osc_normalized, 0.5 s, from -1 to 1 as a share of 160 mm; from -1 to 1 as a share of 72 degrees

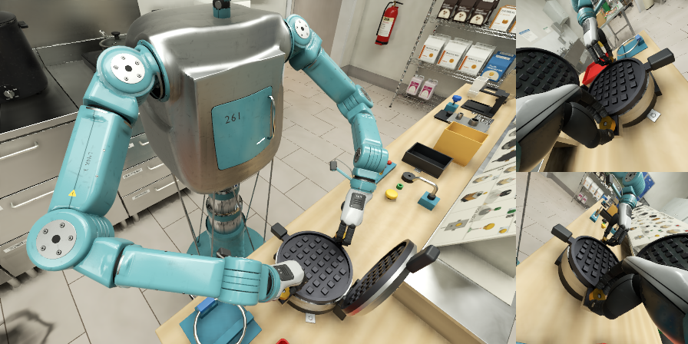R 441 -154 889, 1 6 -100, 26 96 6, 21, tips 17 28 124, 21 64 125, 4 65 124. L 444 81 890, 3 -5 -100, -47 88 -5, 21, tips 13 -28 124, 21 -64 125, 4 -63 124. Base. Camera 578 -393 1495, -53 52 -67, 68 73 4

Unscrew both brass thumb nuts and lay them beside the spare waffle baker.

[-0.004, -0.001, 0.003, 0.010, -0.002, 0.786, 0.87, -0.009, -0.036, 0.019, 0.002, 0.018, 0.006, 0.004, -0.001, 0.001, 0.011, 0.004, 0.003, -0.002, -0.003, 0.781, 0.86, 0.001, 0.044, 0.020, 0.003, -0.029, 0.014, -0.002, -0.021, 0.007, 0.000, 0.000, 0.000]
